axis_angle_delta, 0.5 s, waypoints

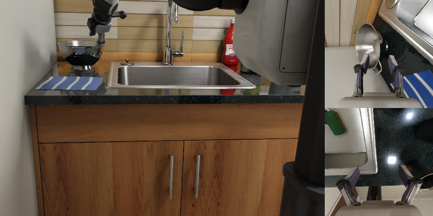R 661 -97 259, 0 0 -100, 0 -100 0, 96. L 827 498 308, 72 23 -66, -54 -42 -73, 50. Camera -614 392 469, 95 -11 -30, -11 -99 3

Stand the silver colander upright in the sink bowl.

right position: 0.0 0.0 0.0; rotation: 0.61 -0.77 0.18 0.1
left position: 4.0 1.7 -4.3; rotation: 0.17 -0.84 0.52 0.1
